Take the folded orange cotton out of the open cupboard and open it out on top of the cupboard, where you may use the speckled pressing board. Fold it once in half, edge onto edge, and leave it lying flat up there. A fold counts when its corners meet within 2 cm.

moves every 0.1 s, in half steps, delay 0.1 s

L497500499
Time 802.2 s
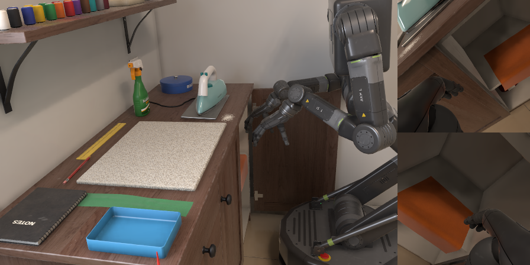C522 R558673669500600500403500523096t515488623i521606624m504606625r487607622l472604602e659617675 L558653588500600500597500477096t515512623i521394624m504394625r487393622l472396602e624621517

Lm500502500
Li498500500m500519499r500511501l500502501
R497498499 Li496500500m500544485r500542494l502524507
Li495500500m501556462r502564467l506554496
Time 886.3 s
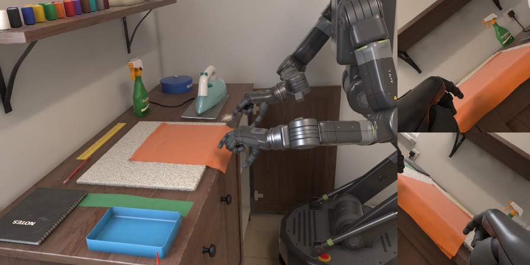C522 R530617557445583493417445490039t515510625i515584625m506544574r490540566l479539560e588596642 L516620497446580526573560467050t515498624i515409625m506457574r490459565l479461559e628607503

R512490604503504482500e503496585 L520506582
R506492613503504480500e504492594 L516508591503504505500e539500527
R502494618503504480500e512488598 L513506594e543488503
R502494618501504480500e516484597 L515508595503504505500e540488498
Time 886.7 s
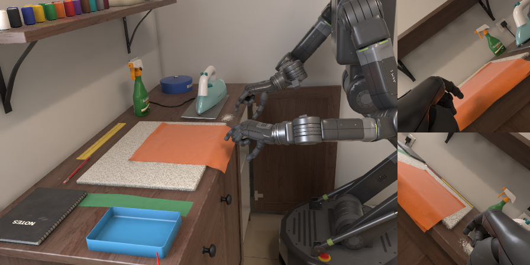C522 R534616578455589496411455492039t515510625i515584625m506544574r490540566l479539560e590596658 L521621513443577529569564466050t515498624i515409625m506457574r490459566l479461559e636608511

R503492616501504480500e518478596 L513506594503504505500e532488498
R503492616502504478500e521474592 L510510596503504505500e526488494
R500492612502506478500e519468586 L507510599e517492498
R498492603502506476500e518466575 L503512598501502502500e505500503
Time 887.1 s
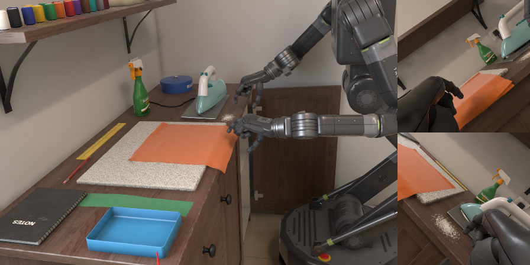C522 R535614601468595498405468494039t515510625i515584625m506544574r490540566l479539560e594592678 L524623532442575531566566465050t515498624i515409625m506457574r490459566l479461559e643606510

R498492586502506478500e513468559 L493508589e492506508
R500492570503506482500e513474547 L481506574e475512508
R501494552501504488500 L466500551e462516504
R503496538 L459496531e455516507
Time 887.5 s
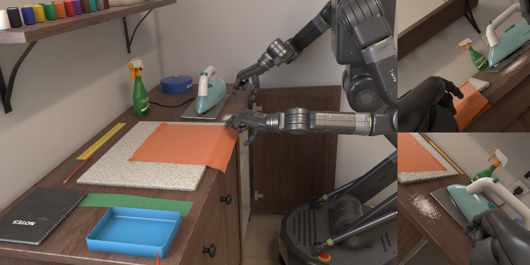C522 R536613616480598500402480497039t515510625i515584625m506544574r490540566l479539560e597586690 L523624547441574532565567465050t515498624i515409625m506457574r490459566l479461559e642606511

R501500521 L468494512
hold
R499500502
hold
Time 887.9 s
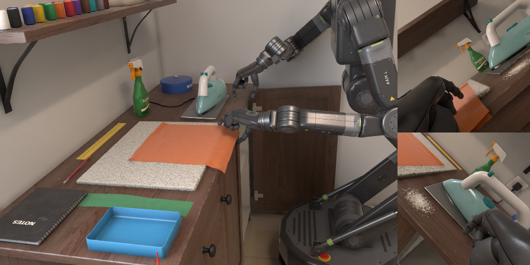C522 R536613621483599500402483498039t515510625i515584625m506544574r490540566l479539560e599584694 L517624551441574532565567465050t515498624i515409625m506457574r490459566l479461559e636609512

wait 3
R498500499 L500502500
L501502498
hold
R500500500
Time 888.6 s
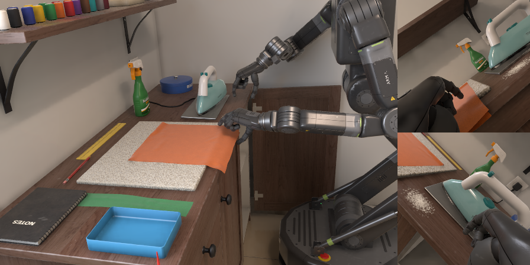C522 R536613621483599500402483498039t515510625i515584625m506544574r490540566l479539560e599585694 L517624551441574532565567465050t515498624i515409625m506457574r490459566l479461559e636609512

hold
hold
L498506501
L498512501
L499512502
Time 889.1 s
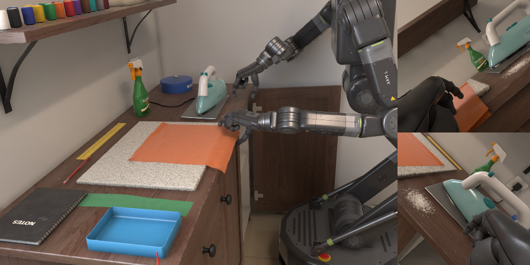C522 R536613621483599500402483498039t515510625i515584625m506544574r490540566l479539560e599585694 L517624550441574532565567465050t515498624i515409625m506457574r490459566l479461559e636608512

L501506504
L501504511
L502502517
L504500524
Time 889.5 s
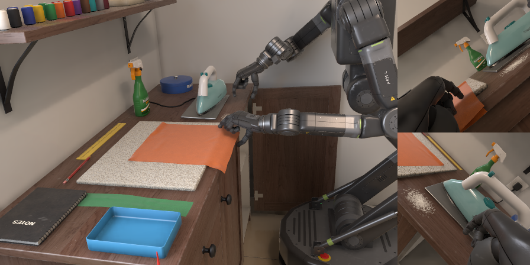C522 R536613621483599500402483498039t515510625i515584625m506544574r490540566l479539560e599585694 L517627552441574532565567465050t515498624i515409625m506457574r490459566l479461559e636608512

L505498528e502504515
L505498530e501504513
L503498530e499504510
L505498530e500504515
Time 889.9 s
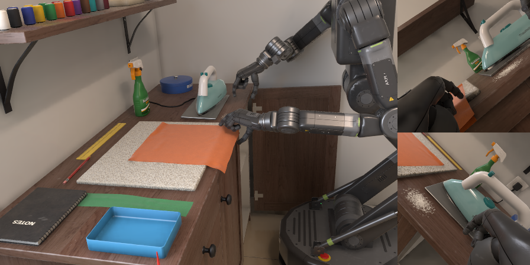C522 R536613621483599500402483498039t515510625i515584625m506544574r490540566l479539560e599585694 L518627557441574532565567465050t515498624i515408625m506457574r490459566l479461559e636609515

L505498530e502504517
L505500530e502504517
L505500528e500504515
L505500522e500502506
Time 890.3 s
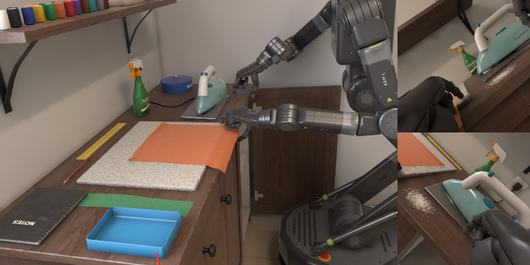C522 R536613621483599500402483498039t515510625i515584625m506544574r490540566l479539560e599585694 L519627562441574532565567465050t515498624i515408625m506457574r490459566l479461559e637610518

L503498513e498500499
L499492504e497498495
L499488502e498498493
hold
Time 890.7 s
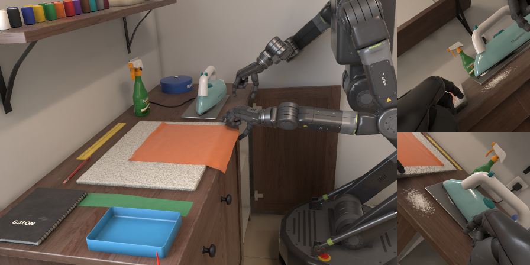C522 R536613621483598500402483498039t515510625i515584625m506544574r490540566l479539560e599585694 L519626565441574532565567465050t515498624i515408625m506457574r490459566l479461559e637610518

hold
hold
L496496482e493494471
L493494465e486486443
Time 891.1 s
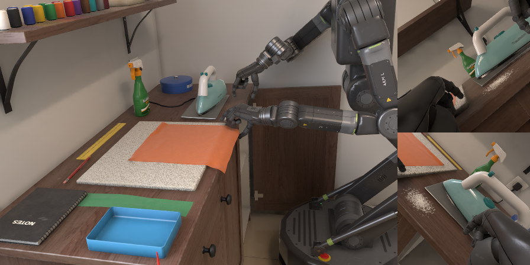C522 R536613621483599500402483498039t515510625i515584625m506544574r490540566l479539560e599585694 L520625565441574532565567465050t515498624i515408625m506457574r490459566l479461559e637610518

L489494454
L491498456
L491500456
L492502461
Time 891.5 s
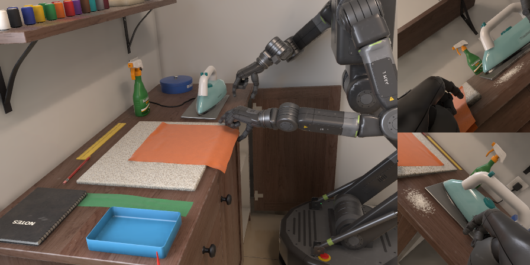C522 R536613621483599500402483498039t515510625i515584625m506544574r490540566l479539560e599585694 L518624556441574532565567465050t515498624i515408625m506457574r490459566l479461559e634607507

L492506469
L495510480
L499508489
hold
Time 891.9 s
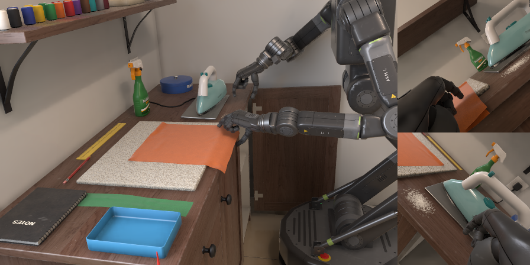C522 R536613621483599500402483498039t515510625i515584625m506544574r490540566l479539560e599585694 L517626551441574532565567465050t515498624i515408625m506457574r490459566l479461559e632603497

hold
hold
L498500501
hold
hold
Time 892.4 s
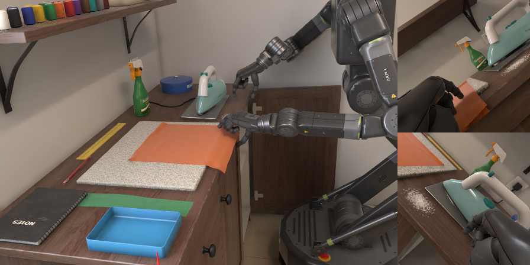C522 R536613621483599500402483498039t515510625i515584625m506544574r490540566l479539560e599585694 L517626550441574532565567465050t515498624i515408625m506457574r490459566l479461559e632602496

L499502502
hold
L499502502
L499502502
L499504502
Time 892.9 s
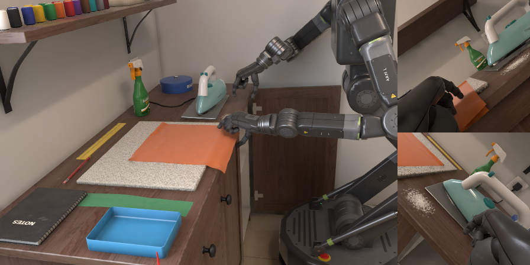C522 R536613621483599500402483498039t515510625i515584625m506544574r490540566l479539560e599585694 L517627550441574532565567465050t515498624i515408625m506457574r490459566l479461559e631602496

hold
L499498502i500501500
hold
Li500502500
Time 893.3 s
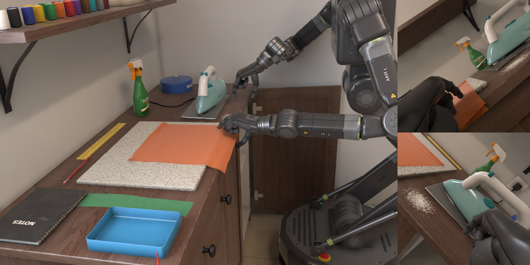C522 R536613621483598500402483498039t515510625i515584625m506544574r490540566l479539560e599585694 L517627550441574532565567465051t515498624i515407625m506457574r490459566l479461559e631602496

hold
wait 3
L501502504
L503502513i501502501
L505500522
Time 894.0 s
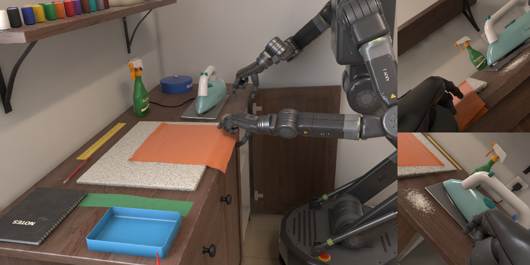C522 R536613621483599500402483498039t515510625i515584625m506544574r490540566l479539560e599585694 L517627551441574532565567465050t515498624i515408625m506457574r490459566l479461559e631603496

L505500530
L505500530
L505500530
L505500530
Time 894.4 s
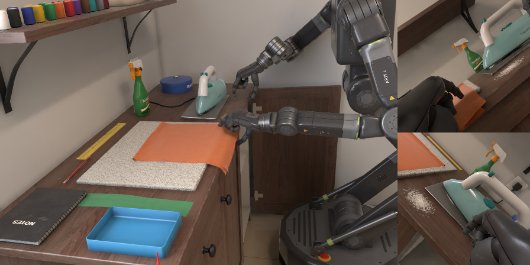C522 R536613621483599500402483498039t515510625i515584625m506544574r490540566l479539560e599585694 L518627556441574532565567465051t515498624i515408626m506457574r490459566l479461559e633605502

L504500532i501503500
L504502532
L505502530i501503500
L505500528
